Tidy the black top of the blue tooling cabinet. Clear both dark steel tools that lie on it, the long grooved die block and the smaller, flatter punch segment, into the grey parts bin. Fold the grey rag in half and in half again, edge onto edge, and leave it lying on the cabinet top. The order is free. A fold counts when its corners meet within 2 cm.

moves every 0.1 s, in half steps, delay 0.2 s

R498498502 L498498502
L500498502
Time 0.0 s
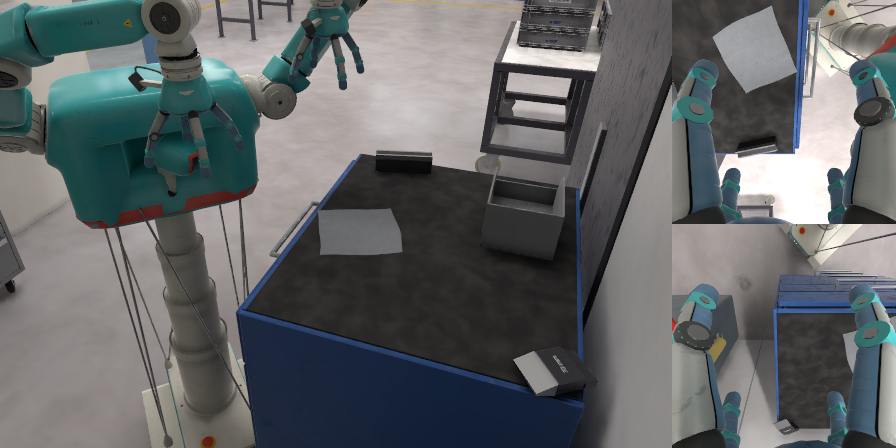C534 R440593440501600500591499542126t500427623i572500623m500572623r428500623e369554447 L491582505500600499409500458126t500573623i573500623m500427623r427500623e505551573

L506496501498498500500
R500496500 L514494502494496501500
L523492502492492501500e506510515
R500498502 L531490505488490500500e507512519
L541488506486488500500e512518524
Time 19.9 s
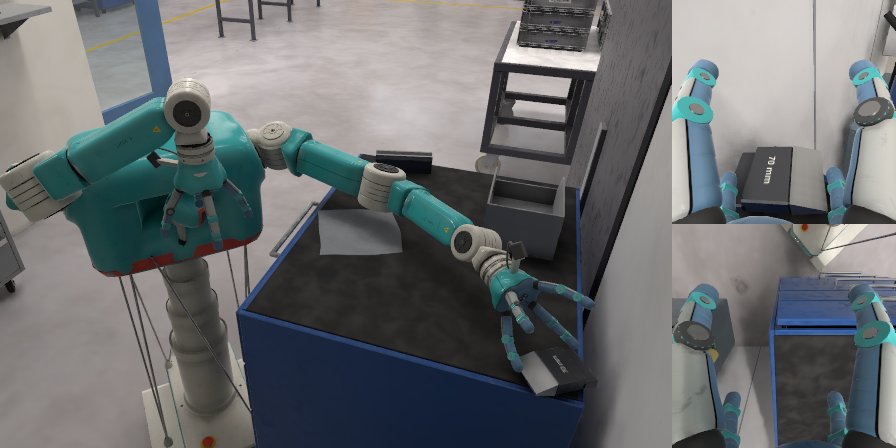C534 R440626440501600500591499542126t500427623i572500623m500572623r428500623e375606435 L579646392535511407429438466126t500573623i573500623m500422621r429500623e521645503

L500508500
L498510500
L498508502
L498508502
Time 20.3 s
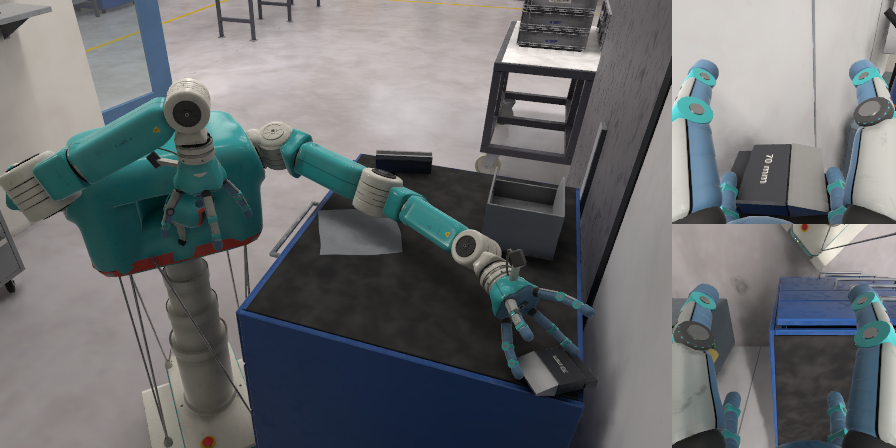C534 R440626440501600500591499542126t500427623i572500623m500572623r428500623e375606435 L579649391535511407429439466126t500573623i573500623m500422621r429500623e519646500

L498496502
Lm500499499
Lm500498498
Lm500498498
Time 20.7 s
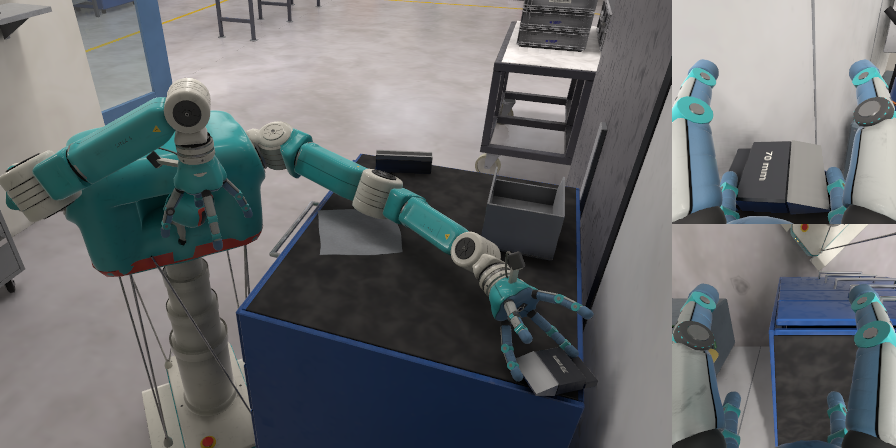C534 R440626440501600500591499542126t500427623i572500623m500572623r428500623e375606435 L579650391535510407428439466126t500573623i573500623m500423621r429500623e519647500

Lm500497498
hold
Lr498500499
Lm500500501r494500498
Lm500503502
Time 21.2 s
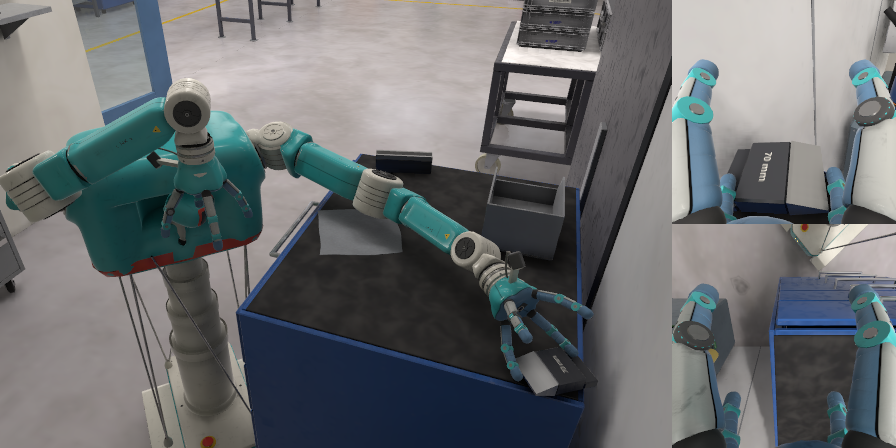C534 R440626440501600500591499542126t500427623i572500623m500572623r428500623e375606435 L579650391535510407428439466126t500573623i573500623m500421619r429500623e519647500

Lm500506504
Lm500507504
hold
hold
Lm500499499
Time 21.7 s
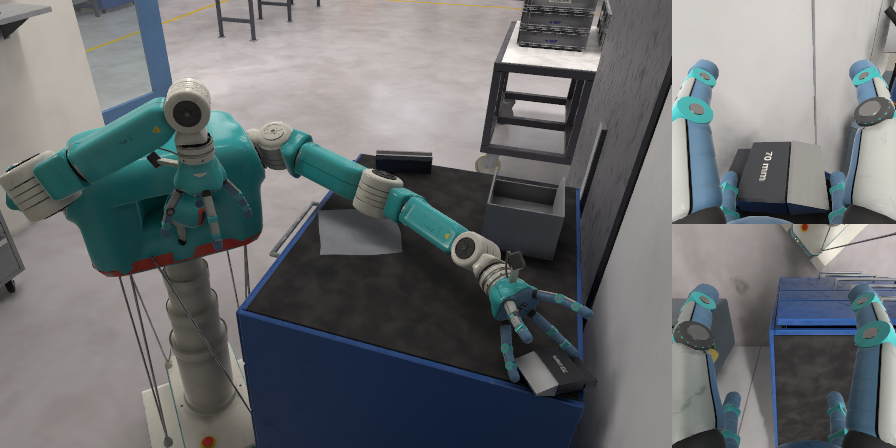C534 R440626440501600500591499542126t500427623i572500623m500572623r428500623e375606435 L579650391535511407428439466126t500573623i573500623m500424622r423500621e519647500

Lm500494496
hold
Lm500493495
L500498502m500492495
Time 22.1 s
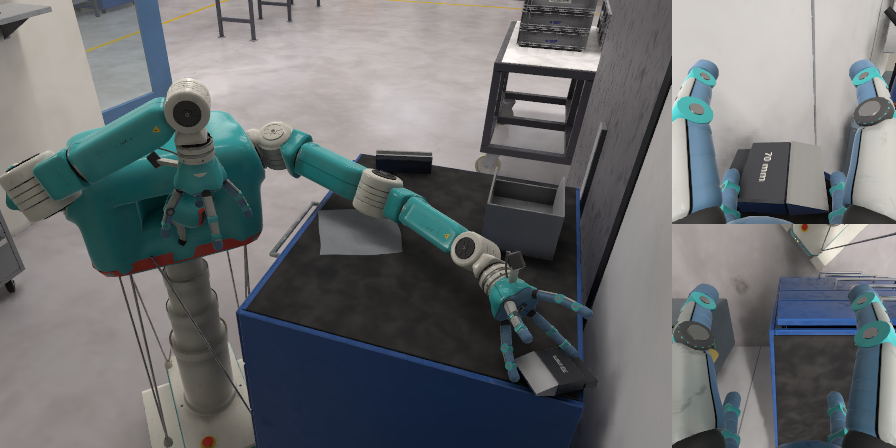C534 R440626440501600500591499542126t500427623i572500623m500572623r428500623e375606435 L579650391535510407428439466126t500573623i573500623m500425622r423500621e519647500

Lm500493496
Lm500495498
Lm500501502
Lm500505504
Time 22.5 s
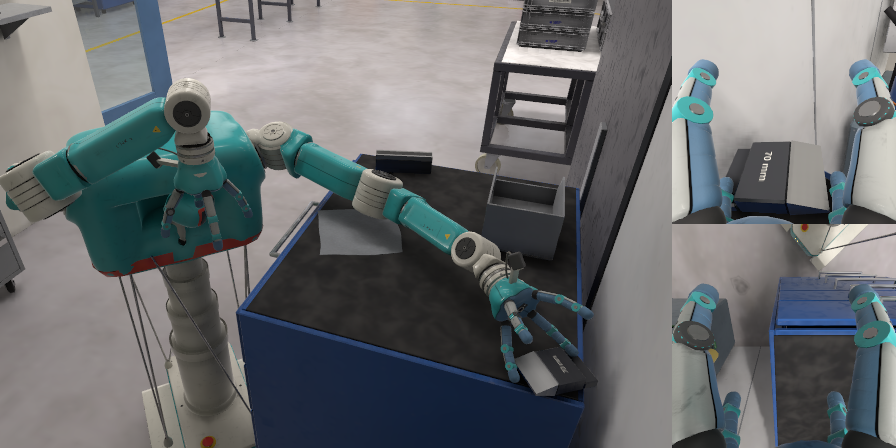C534 R440626440501600500591499542126t500427623i572500623m500572623r428500623e375606435 L579650391535511407428439466126t500573623i573500623m500417617r423500621e519647500

L498496502500502498500m500512506
L494494503500508498500m500512506
L491492506502512498500
L491492508501514496500
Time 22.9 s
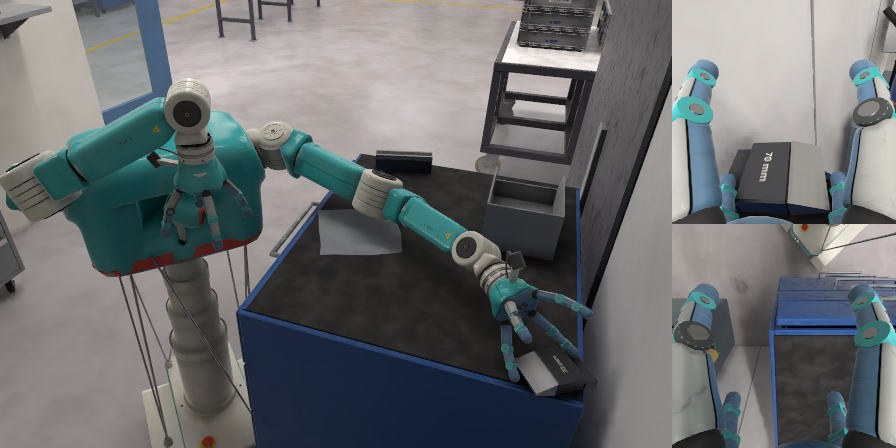C534 R440626440501600500591499542126t500427623i572500623m500572623r428500623e375606435 L579650391534510407428439467126t500573623i573500623m500422621r423500621e519647500

L495498505499510496500
L496506503
L496506501
L498506502
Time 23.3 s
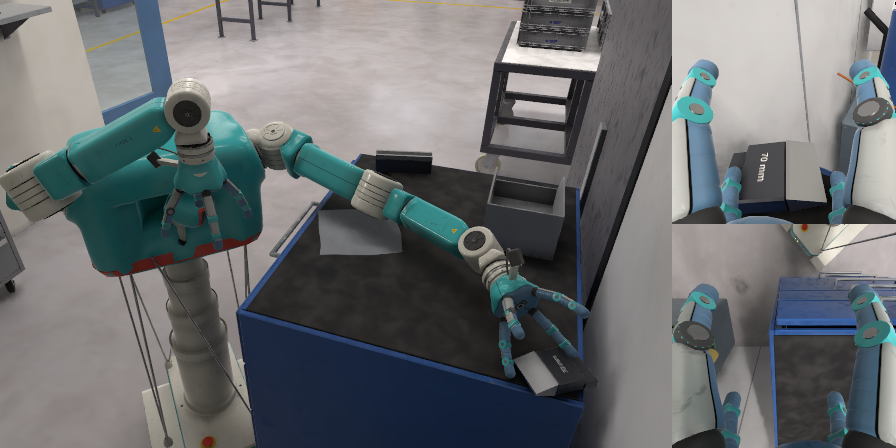C534 R440626440501600500591499542126t500427623i572500623m500572623r428500623e375606435 L578649392527510404424441473126t500573623i573500623m500428624r423500621e518648500

L498496500
L498494500
hold
hold
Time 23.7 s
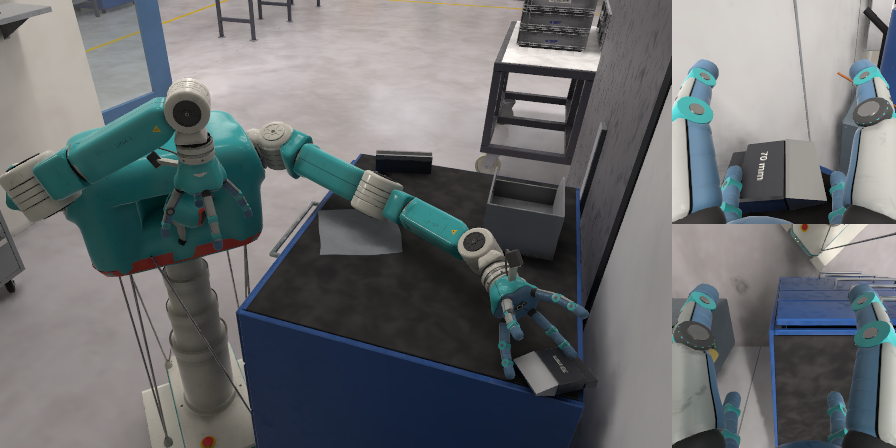C534 R440626440501600500591499542126t500427623i572500623m500572623r428500623e375606435 L578650392527510404424442473126t500573623i573500623m500429624r423500621e518648500

hold
hold
L508494511498496511500
L513492518497494517500
L513496516498496512500
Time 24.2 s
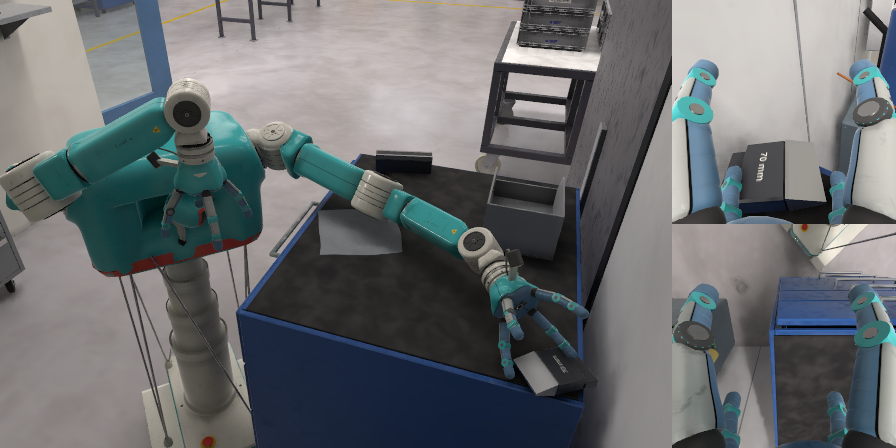C534 R440626440501600500591499542126t500427623i572500623m500572623r428500623e375606435 L578649392527510404424441472126t500573623i573500623m500429624r423500621e518648500

L506500509
L500504502
L500506502
L500506502
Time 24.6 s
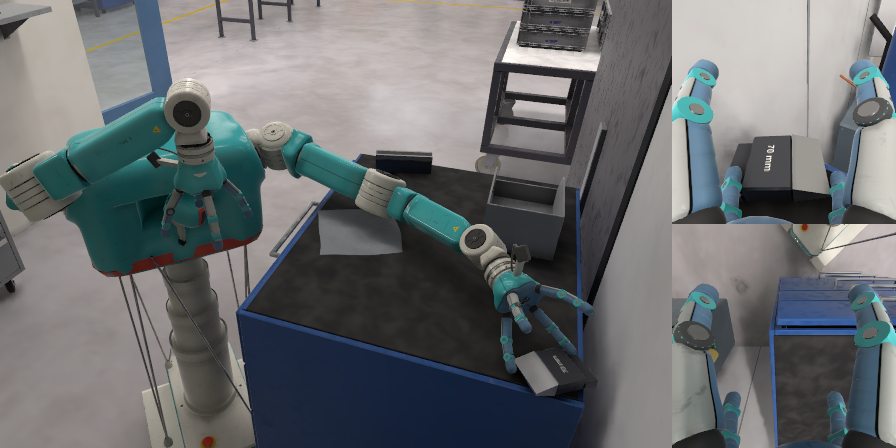C534 R440626440501600500591499542126t500427623i572500623m500572623r428500623e375606435 L580650394528511405430435472126t500573623i573500623m500429624r423500621e521648503

L498506502
L498504502
Lr501500499
Lr500500499
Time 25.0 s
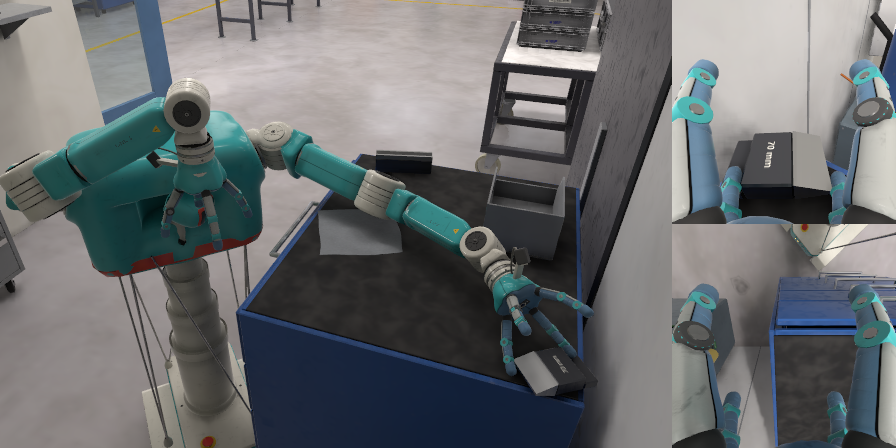C534 R440626440501600500591499542126t500427623i572500623m500572623r428500623e375606435 L580651395529511405429435472126t500573623i573500623m500429624r423500621e520649502

L500502500500500502500
Lr498500499
hold
Lm500497498r507500503
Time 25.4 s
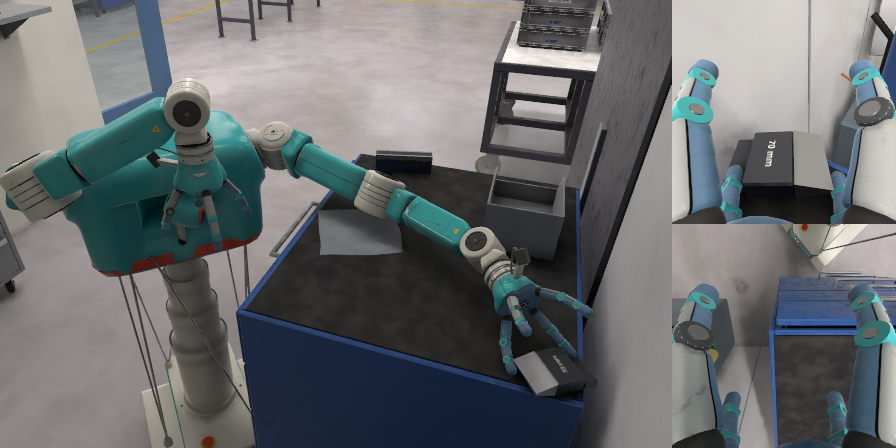C534 R440626440501600500591499542126t500427623i572500623m500572623r428500623e375606435 L580651395529511405430435471126t500573623i573500623m500430625r423500621e520649502

Lm500502500r509500503
Lr508500502
Lm500501500r504500501
Lm500498499r501500500
Lr500499500
Lm501497499r500499500
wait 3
Lm500505501r511500503
Lm500506501r512500503
Lr510500503
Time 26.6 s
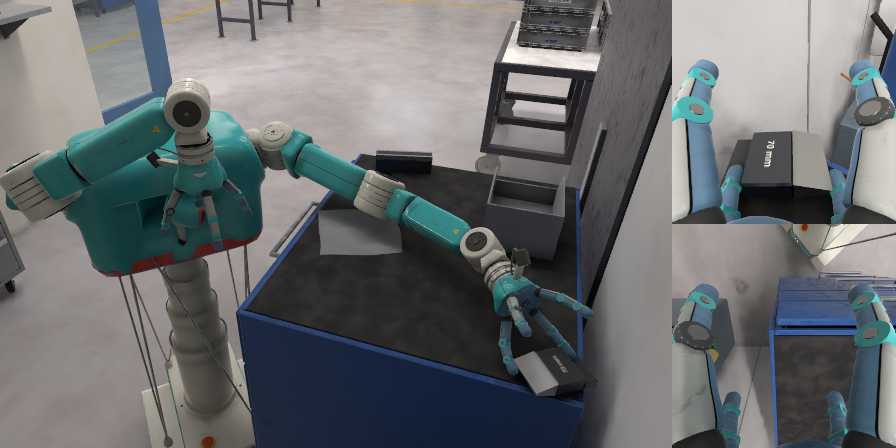C534 R440626440501600500591499542126t500427623i572500623m500572623r428500623e375606435 L580651394529511405430435471126t500573623i573500623m500432624r427500621e520649502

Lr508499502
Lr507499502
Lr507499502
Lr507499502
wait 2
L498498502
L499498504
L497498507
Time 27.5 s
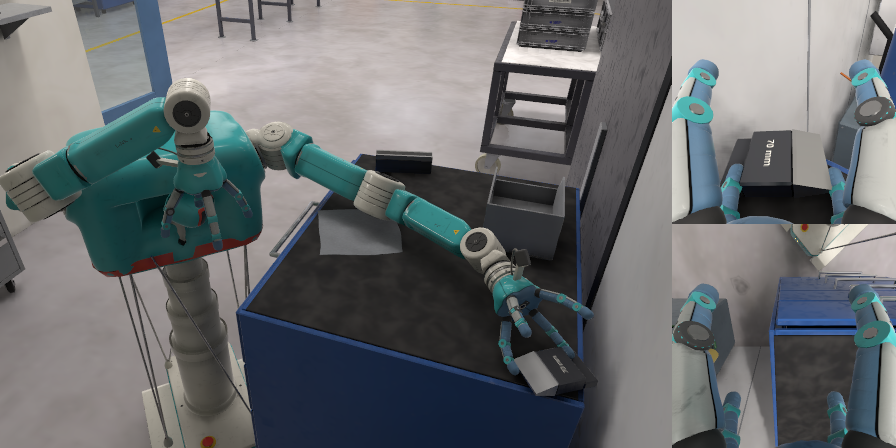C534 R440626440501600500591499542126t500427623i572500623m500572623r428500623e375606435 L580652394529511405430435471126t500573623i573500623m500434624r430500622e520649502

L497496509
L496496513
L494496515
L493496519
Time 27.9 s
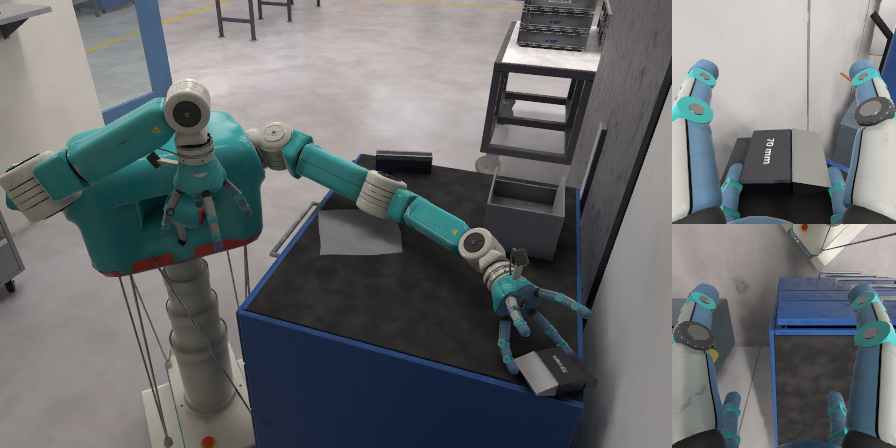C534 R440627440501600500591499542126t500427623i572500623m500572623r428500623e375606435 L580652395529511405430435472125t500573623i573500623m500434624r431500622e522650504

L493498521
L493498521
L491498522
L490498524
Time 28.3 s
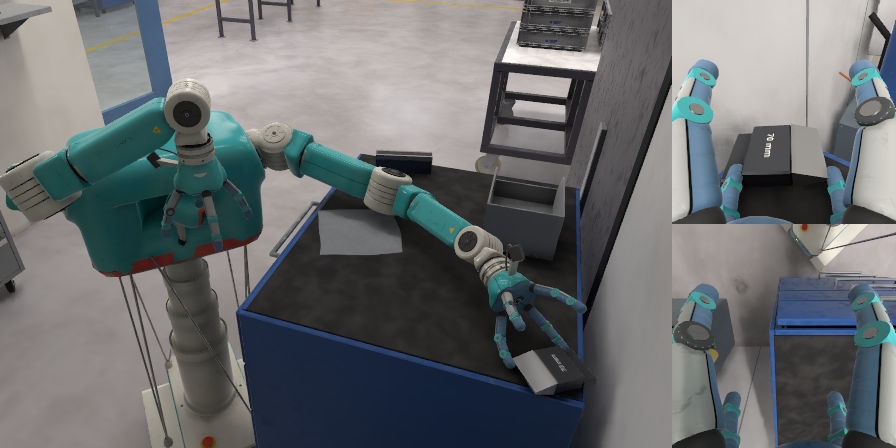C534 R440626440501600500591499542126t500427623i572500623m500572623r428500623e375606435 L579652398529510405430435472126t500573623i573500623m500434624r432500623e526651511

L489498522
L493496517
L492496515
L494496511
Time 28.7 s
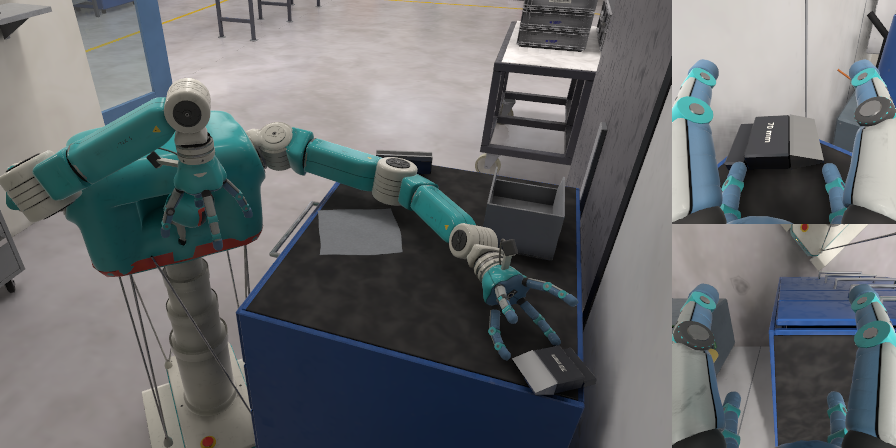C534 R440626440501600500591499542126t500427623i572500623m500572623r428500623e375606435 L577652402529511405430435472123t500573623i573500623m500437625r436500624e530648518

L497494507
hold
hold
L499496504
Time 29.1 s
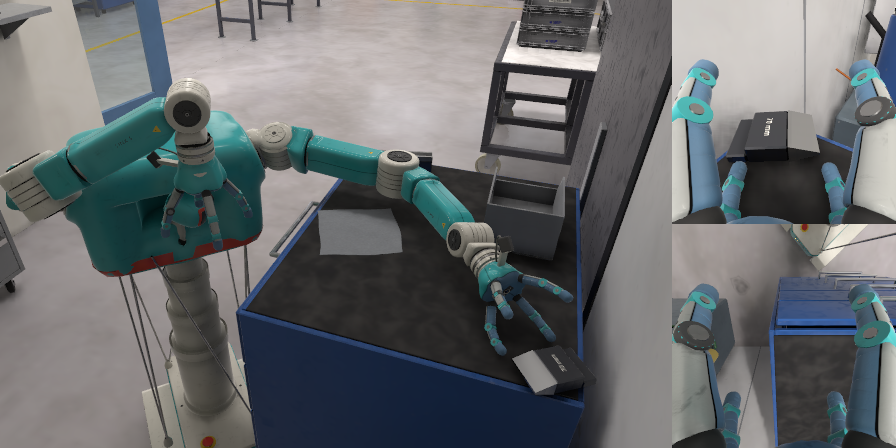C534 R440626440501600500591499542126t500427623i572500623m500572623r428500623e375606435 L576652404528511405430435472122t500573623i573500623m500437625r437500624e532646521

L499496506
hold
hold
hold
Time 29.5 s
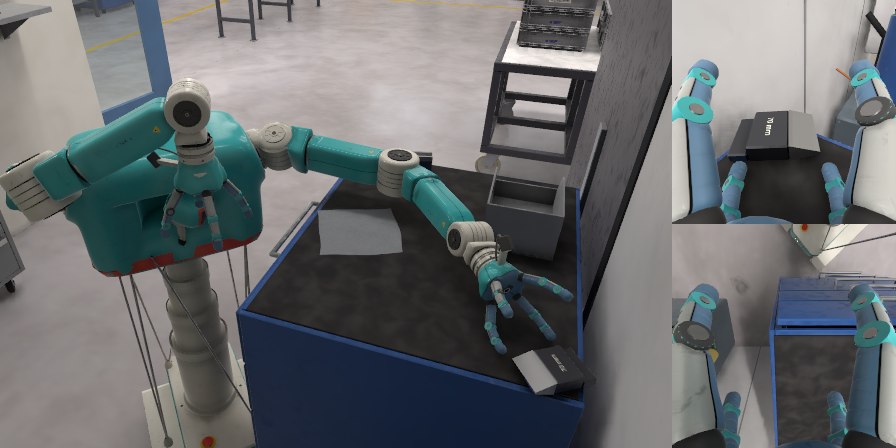C534 R440626440501600500591499542126t500427623i572500623m500572623r428500623e375606435 L576652405528511405430435472122t500573623i573500623m500437625r437500624e532645522

hold
hold
hold
L496496501
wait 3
Lm500488496r492500498
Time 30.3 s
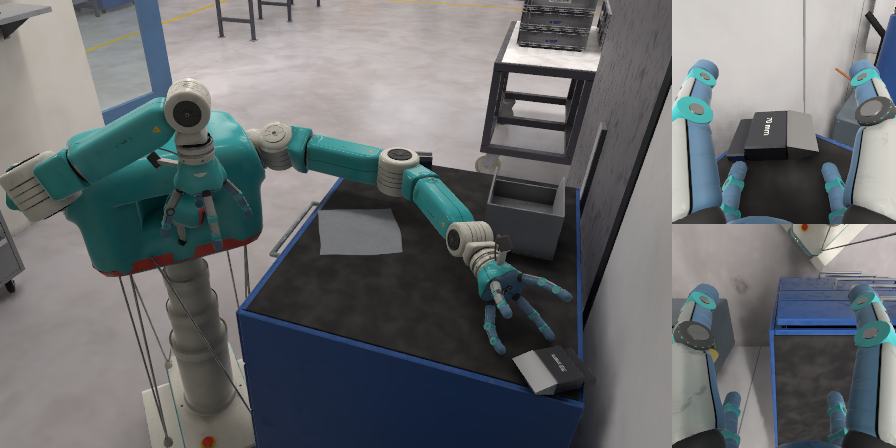C534 R440626440501600500591499542126t500427623i572500623m500572623r428500623e375606435 L576652405528511405430435472122t500573623i573500623m500437625r437500624e532645522

hold
Lr492500499
Lm500493498r494500499
Lm500495499r495500499
Lm500496499r494500498
